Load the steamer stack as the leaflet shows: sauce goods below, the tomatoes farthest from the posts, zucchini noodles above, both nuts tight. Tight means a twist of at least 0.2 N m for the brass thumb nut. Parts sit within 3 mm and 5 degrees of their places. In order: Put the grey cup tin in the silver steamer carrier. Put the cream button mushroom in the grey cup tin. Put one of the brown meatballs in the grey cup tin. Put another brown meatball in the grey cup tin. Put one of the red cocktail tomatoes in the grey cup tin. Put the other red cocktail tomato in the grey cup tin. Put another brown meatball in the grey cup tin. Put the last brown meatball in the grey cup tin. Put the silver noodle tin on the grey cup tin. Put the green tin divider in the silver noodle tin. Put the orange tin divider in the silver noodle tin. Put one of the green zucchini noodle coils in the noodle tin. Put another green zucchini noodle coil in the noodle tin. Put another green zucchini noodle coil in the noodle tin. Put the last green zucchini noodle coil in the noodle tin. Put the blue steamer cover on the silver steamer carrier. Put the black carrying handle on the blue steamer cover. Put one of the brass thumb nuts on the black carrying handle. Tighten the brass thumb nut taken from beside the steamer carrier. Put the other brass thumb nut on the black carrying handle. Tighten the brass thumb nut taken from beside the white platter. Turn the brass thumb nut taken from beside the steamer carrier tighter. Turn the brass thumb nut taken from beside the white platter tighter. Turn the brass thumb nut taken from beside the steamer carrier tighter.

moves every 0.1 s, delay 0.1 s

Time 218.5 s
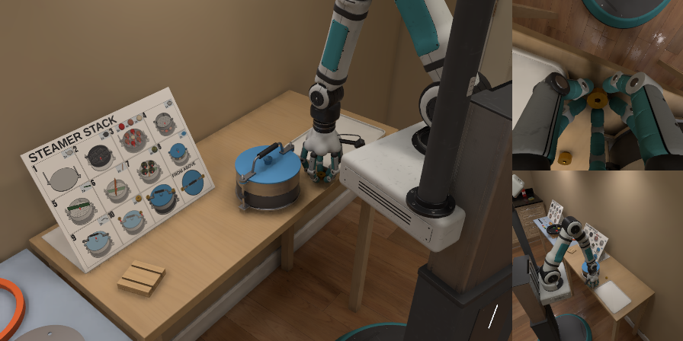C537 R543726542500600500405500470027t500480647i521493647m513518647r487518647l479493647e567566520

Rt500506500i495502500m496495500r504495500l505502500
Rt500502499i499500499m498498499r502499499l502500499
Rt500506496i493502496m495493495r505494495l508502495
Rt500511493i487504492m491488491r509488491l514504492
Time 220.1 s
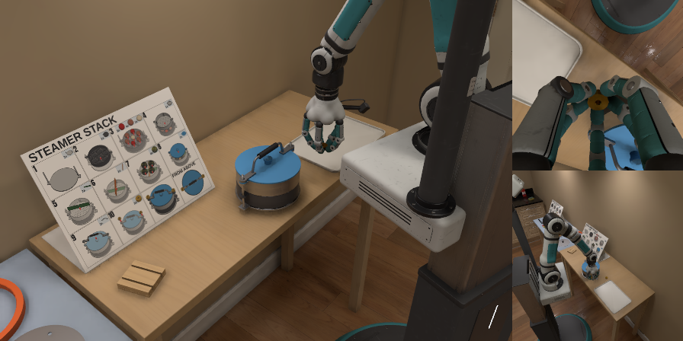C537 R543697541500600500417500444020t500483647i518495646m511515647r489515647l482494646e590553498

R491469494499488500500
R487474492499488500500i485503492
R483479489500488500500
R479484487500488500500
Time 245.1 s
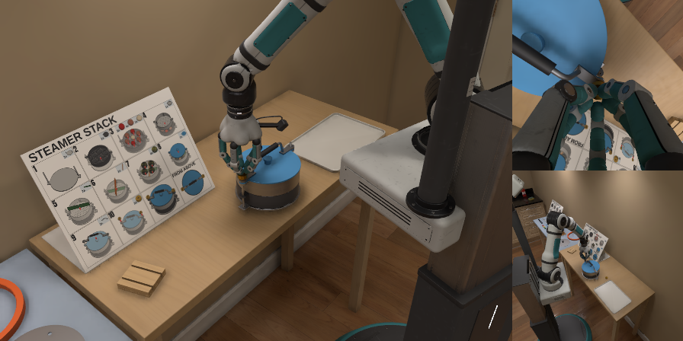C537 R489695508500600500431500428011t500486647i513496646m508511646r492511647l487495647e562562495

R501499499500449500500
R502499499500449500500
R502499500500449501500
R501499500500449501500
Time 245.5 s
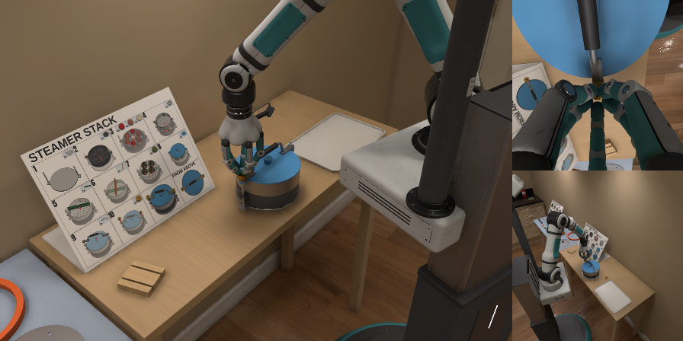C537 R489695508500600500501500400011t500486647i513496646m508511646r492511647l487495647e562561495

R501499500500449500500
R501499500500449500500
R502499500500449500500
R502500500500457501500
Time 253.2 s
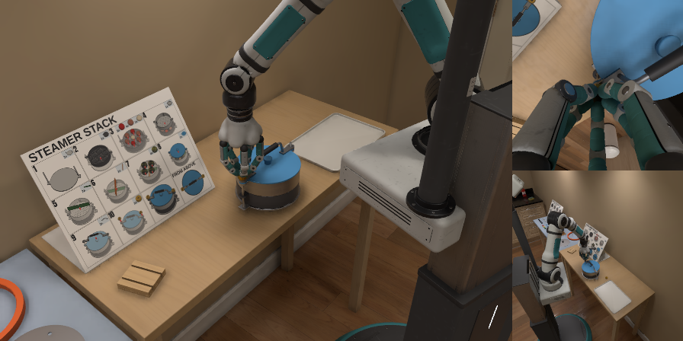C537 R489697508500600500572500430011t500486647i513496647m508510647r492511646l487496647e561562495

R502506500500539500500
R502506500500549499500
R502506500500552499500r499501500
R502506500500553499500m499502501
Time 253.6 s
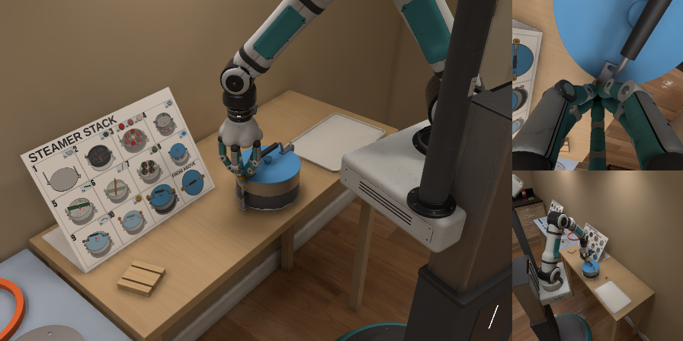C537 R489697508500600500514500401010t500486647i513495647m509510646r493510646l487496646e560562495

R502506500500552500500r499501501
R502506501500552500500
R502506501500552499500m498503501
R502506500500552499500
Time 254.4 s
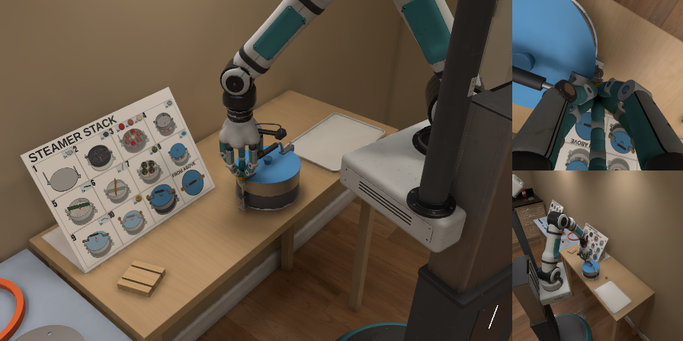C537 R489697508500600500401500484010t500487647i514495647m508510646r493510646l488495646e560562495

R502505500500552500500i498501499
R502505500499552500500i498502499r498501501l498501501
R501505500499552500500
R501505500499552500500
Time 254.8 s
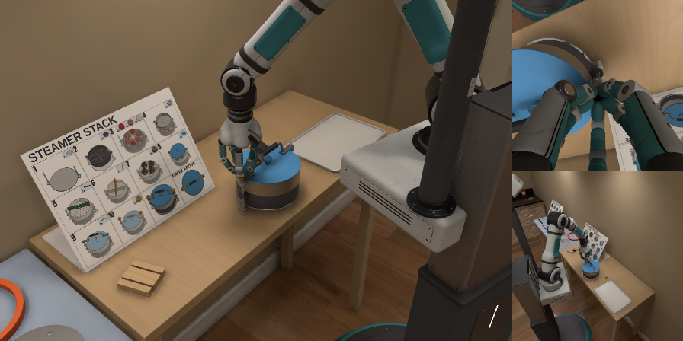C537 R489697508500600500418499558010t500487647i514495647m507511646r493511646l488496646e560562495

R501505500499552500500i498502499m500504502
R501505501499552500500
R501505501500552500500i498501499m501503502
R502505501500552500500
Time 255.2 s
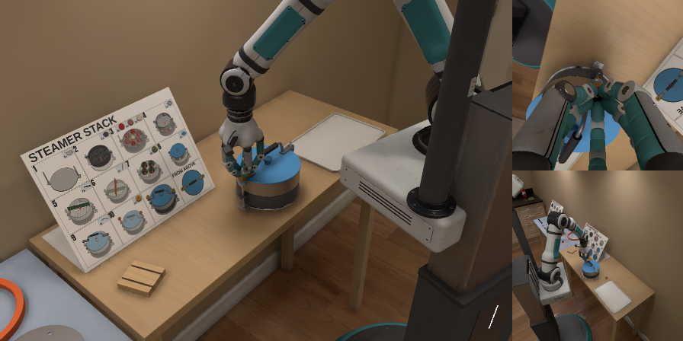C537 R489697508500600500482500598011t500487647i513496647m506511646r492511646l487496646e560562495

R502505501500552500500
R502505501500553500500m502503502r498501502l499501502
R502505501500552500500i497501498
R502505501500552501500m503503502
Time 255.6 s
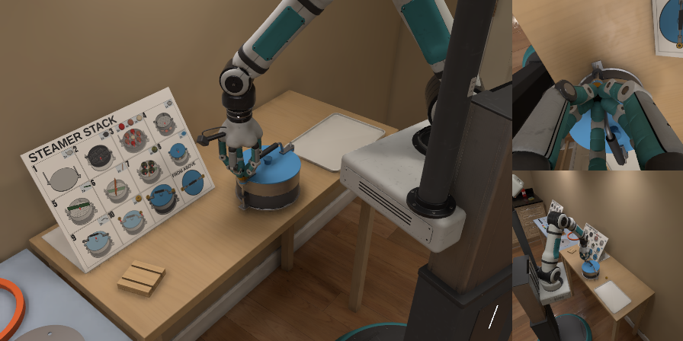C537 R489697508501600500556500583011t500487647i513496647m507511646r492511647l487496647e560562495

R502505501500552501500i497502498
R502506501500552500500l499500501
R501506501500550500500i500500501m502502502
R501506501500533500500i501499501l498499501
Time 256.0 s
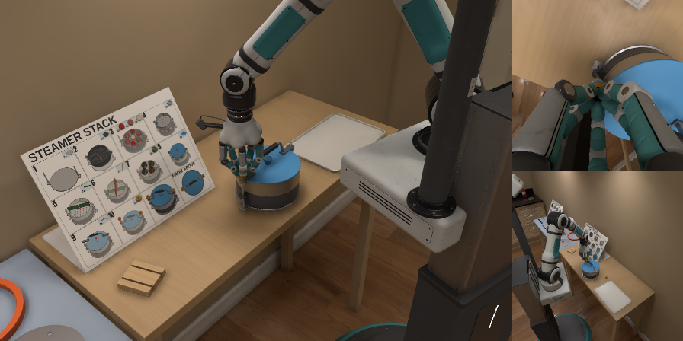C537 R489697508500600500598500521011t500487647i512497646m507512647r493511647l487497647e560562495

R502506501500513500500r497501501
hold
Rm503502501l499498500
R501505501t500499500i501499500r496502501l498498500
R503500503t500496499i505498500m506506501r494505500l495496500
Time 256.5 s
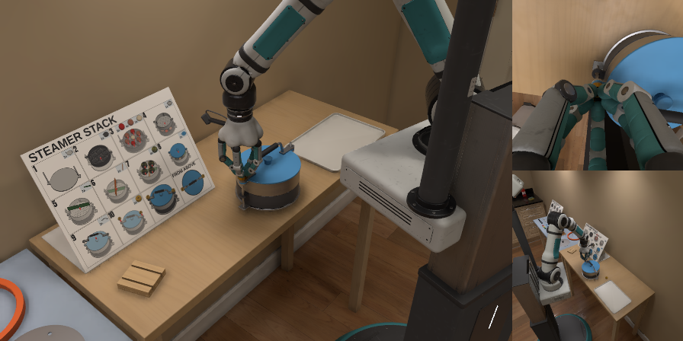C537 R489697508500600499599500510011t500486647i512496646m507511646r492511647l486497646e560562495

R504494507t500492499i510497500m509510501r491509500l490495500
R508488516500495500500t500490500i511496500m508510500r491512500l487494500
R512483525500488500500t500489500i511496500m507510499r494510500l489497500
R517482535500480500500t500492500i508497500m507510500r497506500
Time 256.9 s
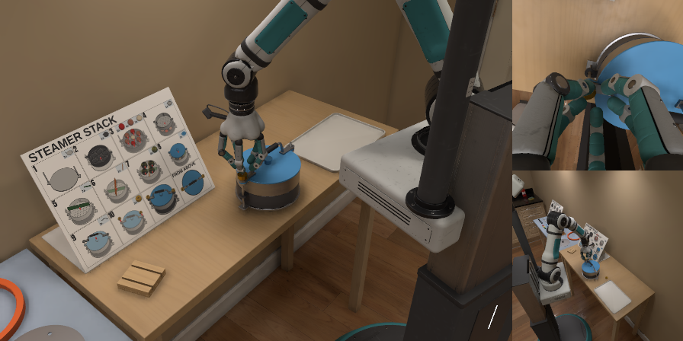C537 R492693515501600499598500519034t500476646i522492646m515519646r483521646l475491646e565560497

R519483544500472501500t500495500m503506500r500502500l497500500
R521487549501467501500m500501500
R523491551501464500500
R522494551501462499500
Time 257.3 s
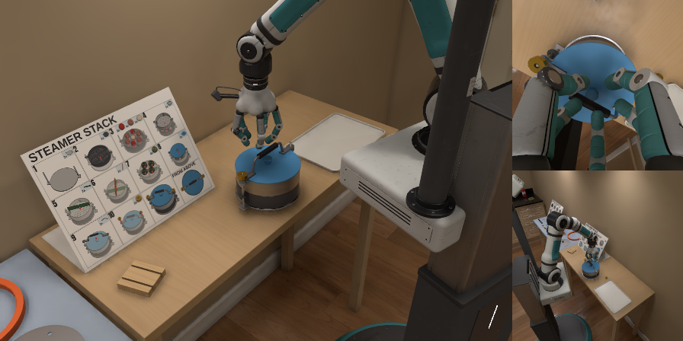C537 R501687536500600500578501562042t500471646i527491646m518524646r483523646l472491646e571558502

R521497549500463500500
R520500544500466500500
R518503540501469500500
R516508534501472500500
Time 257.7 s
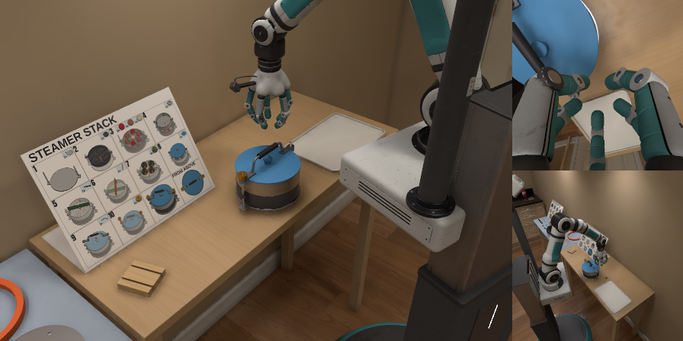C537 R509687556500600499537501593042t500471646i527491646m517524646r483523646l472491646e572560509

R514513529501475500500
R511518523501478500500
R508522518501479500500
R506527511500479500500
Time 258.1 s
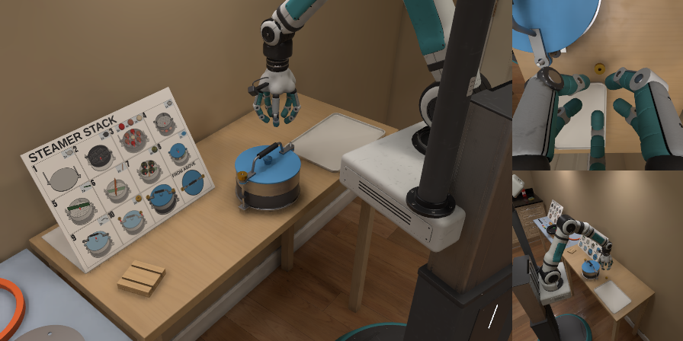C537 R513695567500600500502500600042t500471646i527491646m517524646r483523646l472491646e569563517

R504532505500479500500
R503536502501479500500
R502537500501479500500
R501533499500483501500
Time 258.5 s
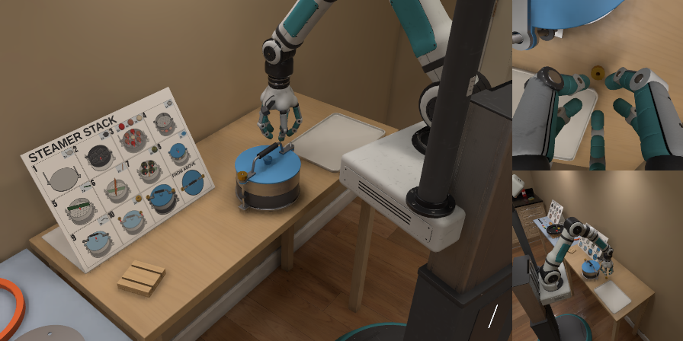C537 R514711568501600500470500595042t500471646i527491646m517524646r483523646l472491646e562570524

R501528500500488501500
R502520500500494500500
R502513499
R501506499
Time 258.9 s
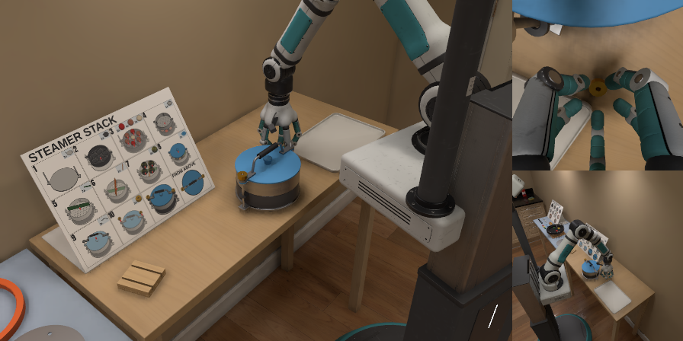C537 R514721568501600499460501591042t500471646i527491646m517524646r483523646l472491646e558575528

hold
hold
R501504499t500501500r501499500l501500500
R500509498501500501500t500504500i497502500m498497500r503497500l504501500
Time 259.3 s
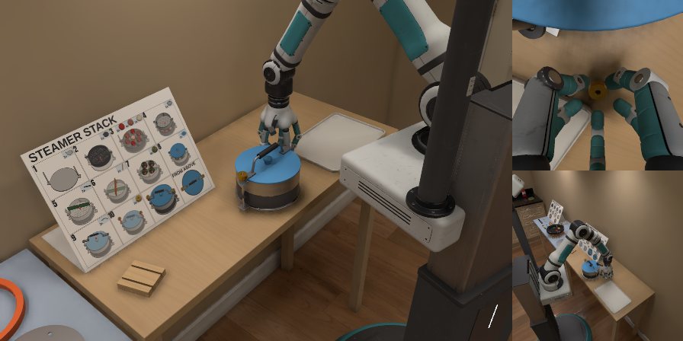C537 R514722568500600500460501592042t500471646i527491646m517524646r483523646l472491646e557576528

R500510498r503496500
R501509499t500504500i496501500l504501500
R501505500t500504500i496501500m498497500r503496500l505501500
R501501500500500500500t500504500i496501500r503496500l504501500
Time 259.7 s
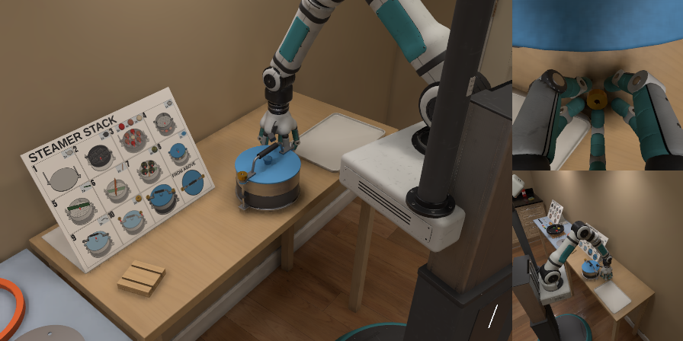C537 R513726568500600500460500592033t500476646i524492646m515521646r486519646l477492647e556578530

Rt500504500i496501500m498497500r503496500l505502500
Rt500504500i496501500m498497500r503496500l505502500
Rt500504500i496501500r503496500l505502500
Rt500499500i496502500m498497501r500500499l503501500
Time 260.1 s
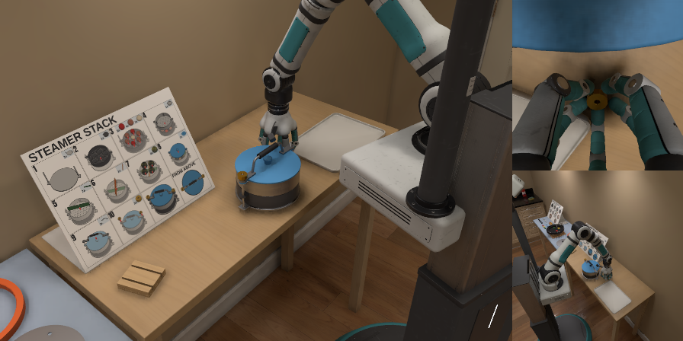C537 R513726568500600500460500592025t500480647i519493646m513518646r489516647l481494647e556578530

Ri496502500m498497500r499500499l500500499
Ri500501500m497496500
R501499499t500502499i498501499m499499499r501498499l503501498
Rt500507497i493502496m496494496r505492496l510503496
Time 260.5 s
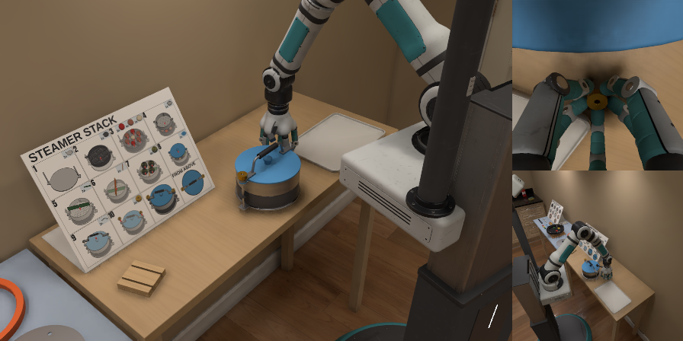C537 R513726568500600500460500592025t500479647i518494647m511516647r488517647l481494647e556578529

R502499500t500511495i486504492m492489492r509488492l516505492
Ri486505492m492488492r509487492l516505492
Rt500508497i489504494m494491495r506490495l512505494
R501498500
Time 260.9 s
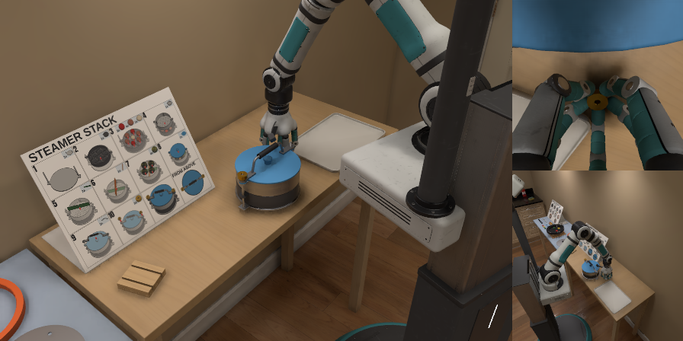C537 R513726568500600500460500592021t500481646i517494646m511515646r490515646l483494646e556578530

R501494499
R501488499500499500500r506490494l513504493
R502481500500496500500
R502475500500493500500
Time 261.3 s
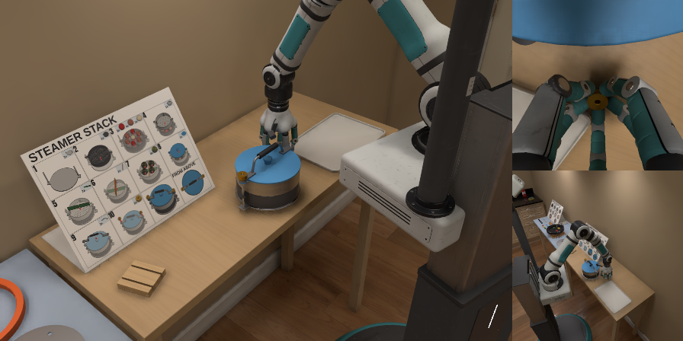C537 R514721568500600500457500590022t500481647i517494646m511515646r490515646l483494647e558576528

R501469500500488500500
R501465499500484500500
R501466499500484500500t500508495i488505494m493490494r506489494
R502469498500485500500t500509495i487505493m492489494r507488493l515505492
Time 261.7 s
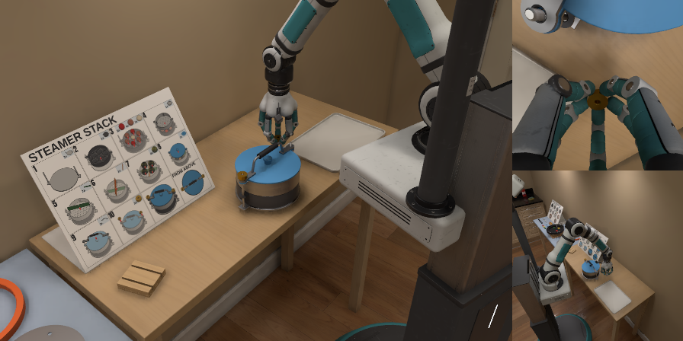C537 R513707568500600501439499579022t500481646i517494646m511515646r490515646l483494647e564568522

R503474495500485500500t500508496i488505494m494490495r506489494l514505493
R504477492500486500500i489504494m494491495r506490494l513505493
R505480489499488499500
R506484487499488499500
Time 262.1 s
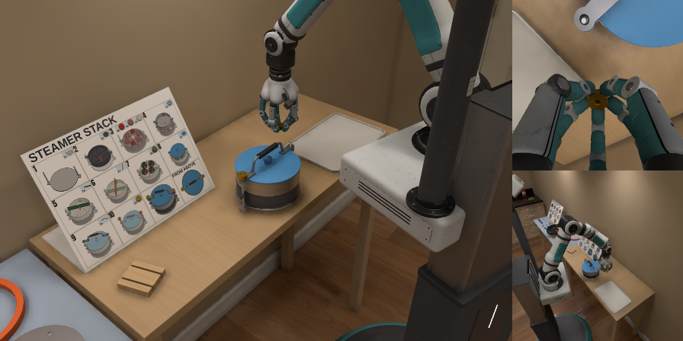C537 R515697564500600500424500565022t500481646i517495646m511515646r490515646l483494647e570563516

R507489484500488500500
R508492481500489500500
R510495476500488500500
R510498473500487500500
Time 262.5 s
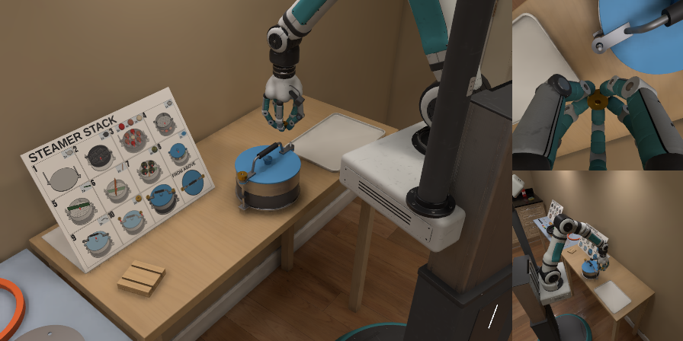C537 R518694556500600500413500550022t500481646i517495646m511515646r490515646l483494647e574559510

R510501475500489500500
R509502478499492500500
R507503485499496500500
R505504491
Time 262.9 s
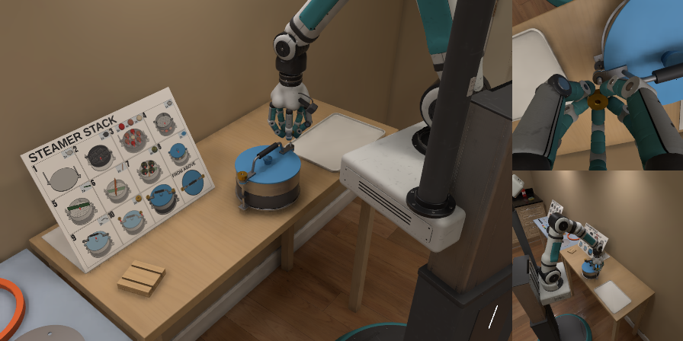C537 R521695547500600500408500539022t500481646i517495646m511515646r490515646l483494647e577557506

R503503495
hold
hold
hold
R502499501i489505494m495490494r505489494
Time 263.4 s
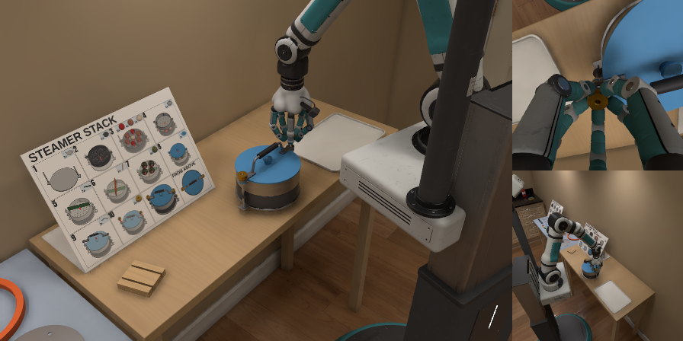C537 R521696545500600500408500539022t500481646i517495646m511515646r490515646l483494647e577557506

R502500501
R501501500
R501502500
R501502500
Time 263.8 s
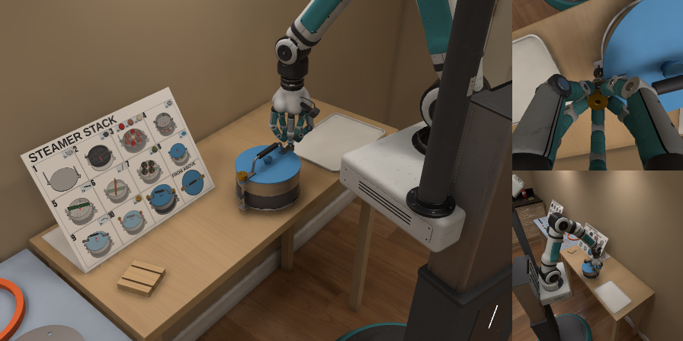C537 R521697546500600500408500539022t500481646i517495646m511515646r490515646l483494647e576557506

R502503500
R502503500
R502504500
R502505500t501509495i488506493m494490494r506488493l515506491
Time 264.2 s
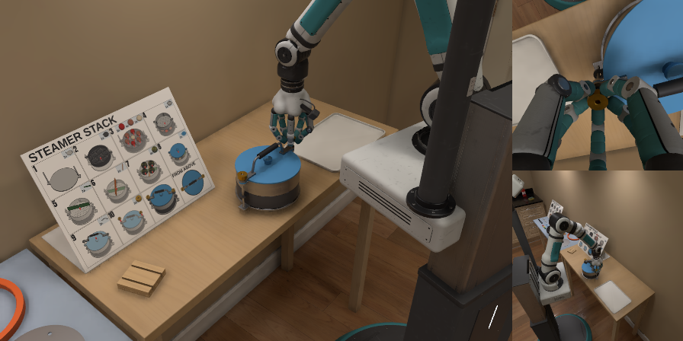C537 R521698546500600500408500539021t500481646i517495646m511515646r490515646l483494647e575558507

R502505500t501510494i486506492m493488493r507487492l516506490
Rt501511494i484506491m492487492r508486491l517507489
Rt501511494
Rt501510495
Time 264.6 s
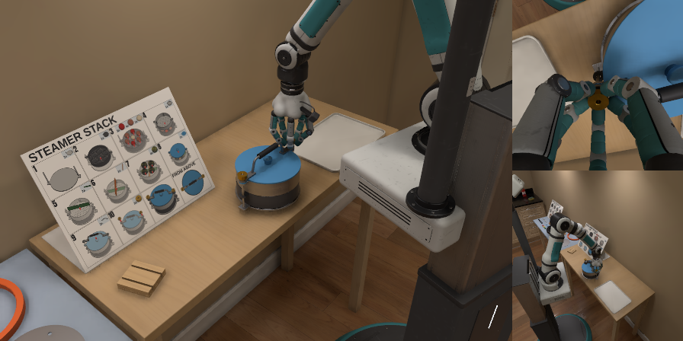C537 R521699545500600500408500539021t500482646i518495646m511516646r490515646l484495646e574558507

Rt501510494i485506491
Rt501508496i488505494m494490494r506489494l513505493
Rt500503499i496502498m498496498r502496498l504502498
Rt500499500i501500500m500501500r499500500l499500500
R501498501r499500500
R501496501t500499500m500500499r499500500l499500500
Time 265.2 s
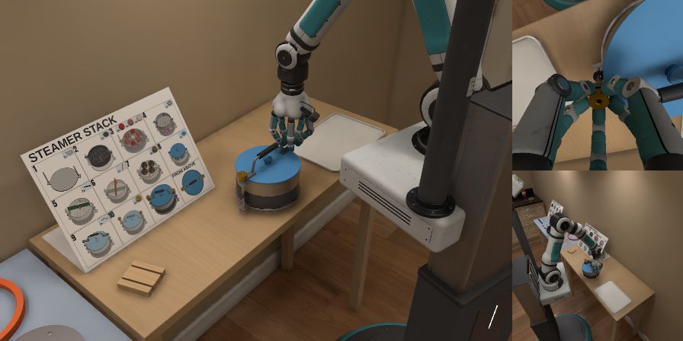C537 R521699545500600500408500539024t500480646i519495647m513517647r490517646l483494646e574558507

R501493500i500500499m500500499r499501499
R502490500t500498500i501500499m501502500r498502500l497499500
R502486500t500497500
R501484499t500498499m501501500
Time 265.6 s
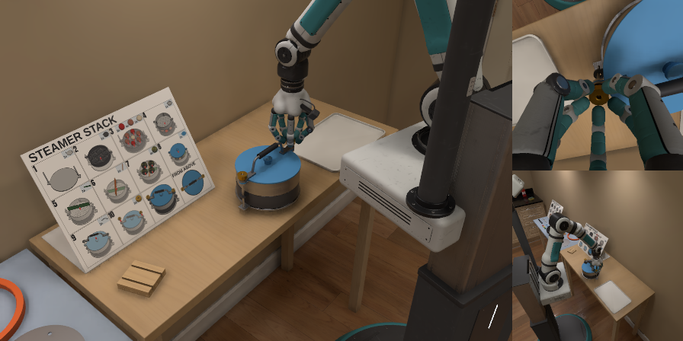C537 R522696546500600500408500539027t500479646i521494646m513518646r489518646l481494646e577557506

R501490499t500499500i502499500r499501500l497499500
Rt500499500m501500500r499501500
Ri501499500m501501500r498501500l498499500
R501499500i501499500
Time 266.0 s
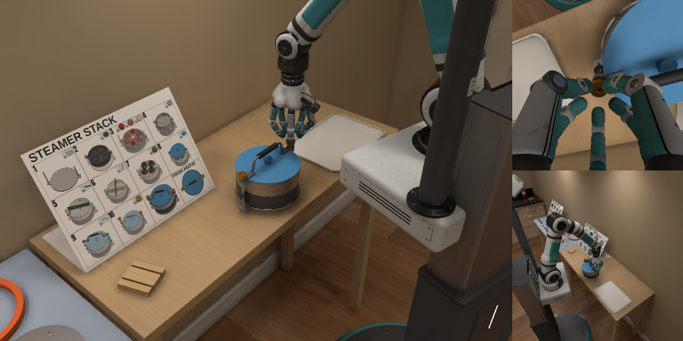C537 R522693546500600500408500539030t500477646i522494646m514518646r487519646l478493646e578556505

Rt500501500i499500500m499499500r500499500l501500500
R501499499t500504500i495501500m497496500r503496500l505502500
R500500498t500508500i492502500m495493500r505493500l508503500
Rt500504501i497501500m498498500r502498500l501500500
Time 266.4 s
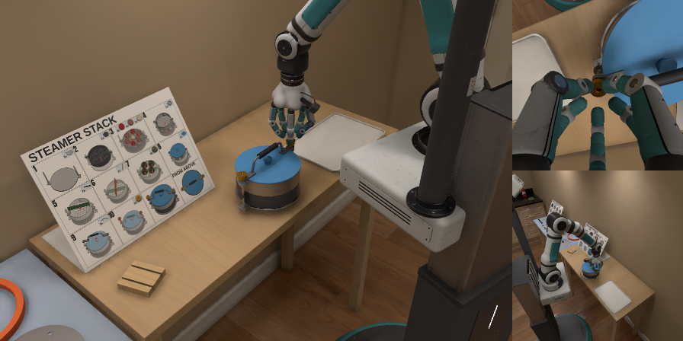C537 R521693545500600500408500539024t500480646i519494647m512516646r488516646l481494647e578556505

R501500500t500506498i491503496m494493496r505492496l509503496
R502501500t500500501i499500500m499499500r500499500l501500500
Rt500503500i497501501m498498501r502497501l503501501
R501503499t500502501i499500502m500499502l501500502
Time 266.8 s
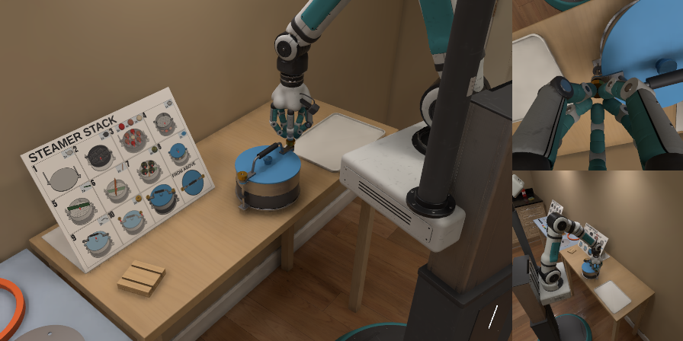C537 R521694545500600500408500539016t500484647i515495646m509513646r491513646l485495646e578557505

R501506500t500506497i493502496m496494496r504495496l507502496
R502507500t500513493i482506489m489485489r511485489l518506489
R502506500500503500500t500501499i498501499m499499499r501498499l502501499
R501503500501521500500t500504498i493502497m496495497r504494497l507502497
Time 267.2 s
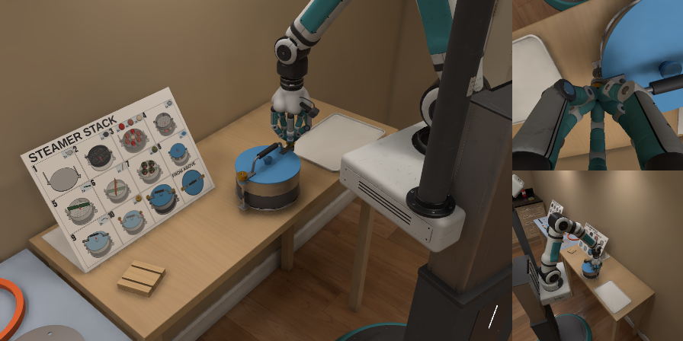C537 R521696545500600500409500540005t500490644i510497644m506508644r494508644l490497644e576557506

R501502500501540500500t500508496i487504492m492489492r508489492l513504492
R501502499500549501500t500506498i491503495m494492495r506492495l509503495
R501502500500551501500
R501502500500551500500t500504498i493502496m496494496r505494496l507502496
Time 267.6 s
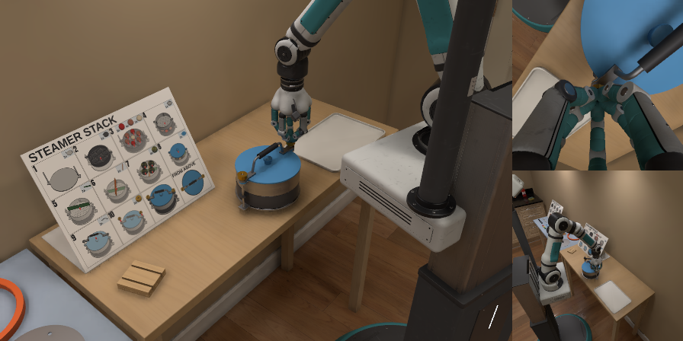C537 R521696545500600500454500589004t500490644i509497644m506508644r494508644l491497644e576557506

R501502500500551500500t500496502i504499502m502503502r498503502l496499502
R501499500500487500500
Rt500497502i503499502m502502502l497499502
hold
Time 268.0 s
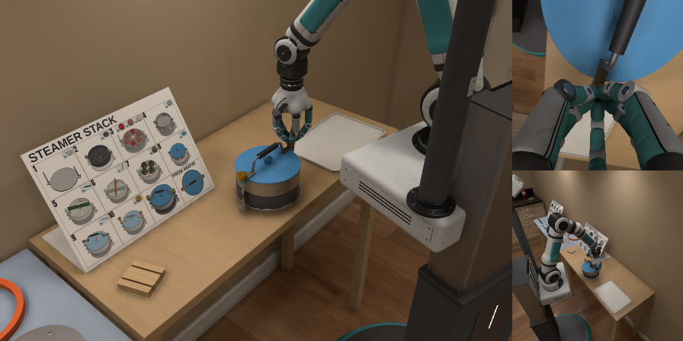C537 R521696545501600500465500594010t500487646i512497646m507511646r492510646l488496646e576557506

R502501500t500499501r500501501
Rm501500501
Ri501499501
R502500500
R502496499
R501493499500494501500i501499501m501501501r500501501
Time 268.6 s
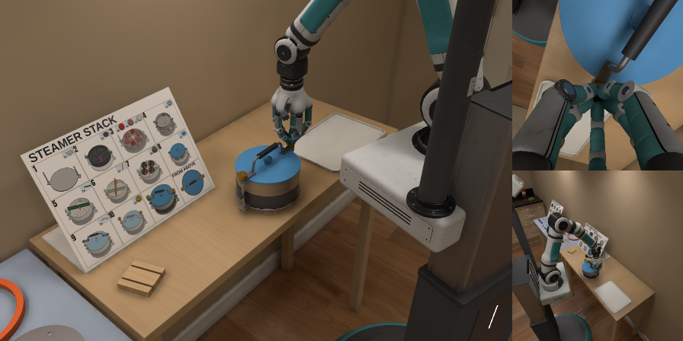C537 R521696545501600500461500592011t500486647i513496647m508511647r492510647l487496646e577557505

R501495500500475501500
R502498500500458500500
R501499500500451500500i499500499m500500499r500500499
R501499500500450500500
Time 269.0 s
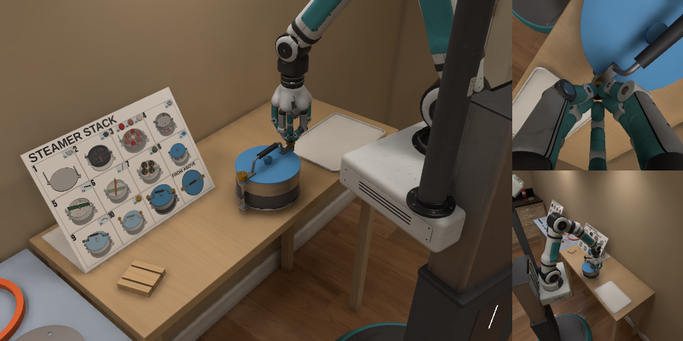C537 R521694545500600500425500566012t500486647i513495647m508511647r492511647l487496646e578557505

R501499500500451500500
R501499500500451500500
R502499499500451500500
R502499499500450500500
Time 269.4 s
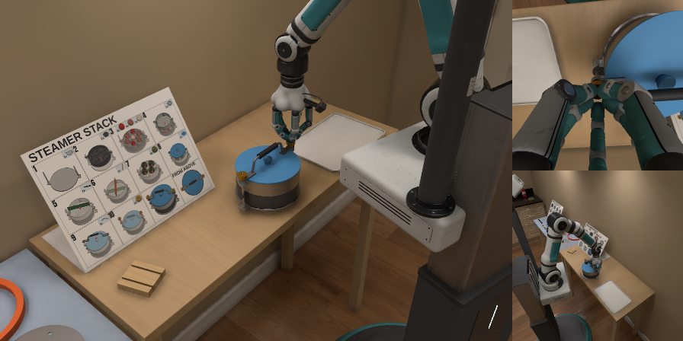C537 R521694545500600500400500497012t500486647i512496646m508511646r492511646l487496646e578557505

R501499500500450500500
R501499500500451500500
R502499500500451500500
R502499499500451501500
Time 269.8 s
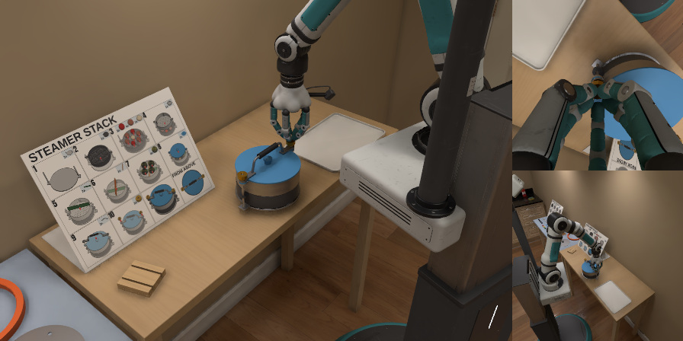C537 R521694545500600500429500430012t500486647i512496646m508511646r492511646l487496646e578557505

R501499499500450501500
R501499500501450500500
R501499500501451500500
R502500500500451500500
